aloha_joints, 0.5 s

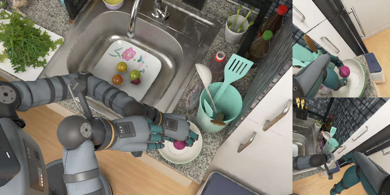R joints 134 23 -81 99 -82 100 -103, 382 -17 1214, 0 0 -100, 100 0 0, 96, tips 15 -12 123, 21 106 124, 4 106 125, -13 107 122, -28 104 102. L joints 51 16 -44 102 29 -83 28, 523 0 950, 16 -7 -98, -90 41 -17, 35, tips 15 -25 124, 24 -74 125, 8 -76 125, -10 -43 56, -22 -42 51. Torso joints 705. Camera 364 -220 2018, 9 34 -94, 97 -26 -1
[0.894, 0.288, -0.763, 1.789, 0.505, -1.449, 0.490, 0.37, 0.015, -0.025, 0.124, 0.024, -0.074, 0.125, 0.008, -0.076, 0.125, -0.010, -0.043, 0.056, -0.022, -0.042, 0.051, 2.342, 0.398, -1.419, 1.724, -1.425, 1.750, -1.794, 1.00, 0.015, -0.012, 0.123, 0.021, 0.106, 0.124, 0.004, 0.106, 0.125, -0.013, 0.107, 0.122, -0.028, 0.104, 0.102, 0.705]

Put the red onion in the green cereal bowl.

[0.836, 0.310, -0.773, 1.771, 0.480, -1.374, 0.475, 0.21, 0.017, -0.032, 0.122, 0.023, -0.067, 0.124, 0.007, -0.077, 0.125, -0.010, -0.042, 0.056, -0.021, -0.042, 0.051, 2.342, 0.398, -1.419, 1.724, -1.426, 1.750, -1.794, 1.00, 0.015, -0.012, 0.123, 0.021, 0.106, 0.124, 0.004, 0.106, 0.125, -0.013, 0.107, 0.122, -0.028, 0.104, 0.102, 0.705]
